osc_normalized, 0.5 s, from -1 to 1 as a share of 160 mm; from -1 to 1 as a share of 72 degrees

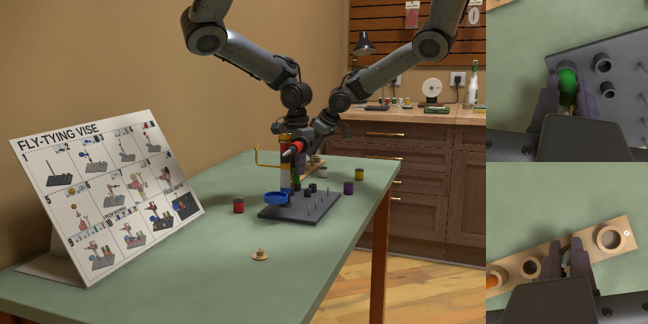R 589 -141 58, 40 28 -87, 58 -82 0, 11. L 339 32 73, 0 0 -100, -95 -30 0, 21. Base. Camera -839 594 424, 92 -32 -24, -33 -94 -3

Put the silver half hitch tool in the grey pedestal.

[0.000, 0.000, 0.000, 0.000, 0.000, 0.000, 0.88, 0.003, -0.002, 0.003, 0.000, 0.000, 0.000, 0.07, 0.000, 0.000, 0.000]
